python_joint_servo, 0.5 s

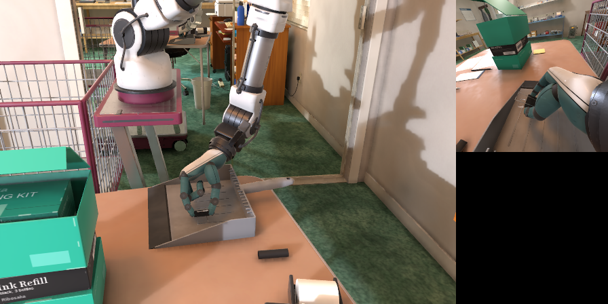R joints 40 56 -6 135 -97 49 -109, 401 -499 722, 2 -67 -74, -100 -4 0, 13, tips 15 26 124, 15 64 125, 6 45 63, -10 43 56. Camera 373 -1180 1171, 11 90 -42, 99 -12 0
arm.servo_j([0.690, 0.983, -0.107, 2.360, -1.686, 0.858, -1.899])
arm.gripper.move(0.013)
arm.move_thumb(0.015, 0.026, 0.124)
arm.move_index(0.015, 0.064, 0.125)
arm.move_middle(0.006, 0.045, 0.063)
arm.move_ring(-0.010, 0.043, 0.056)

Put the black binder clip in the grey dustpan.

arm.servo_j([0.702, 1.035, -0.095, 2.338, -1.717, 0.870, -1.861])
arm.gripper.move(0.000)
arm.move_thumb(0.016, 0.040, 0.121)
arm.move_index(0.017, 0.052, 0.121)
